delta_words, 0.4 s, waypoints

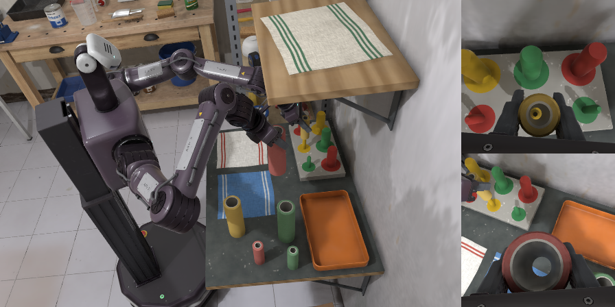R 53 780 780, 49 83 27, 48 0 -88, 53. L 182 964 1026, 56 83 -6, -11 1 -99, 32. Base. Camera 1114, -9 72 68, 99 12 0

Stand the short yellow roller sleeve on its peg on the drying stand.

R left 1 tipaway 0 close 6 L down 10 away 1 close 5 B500500500
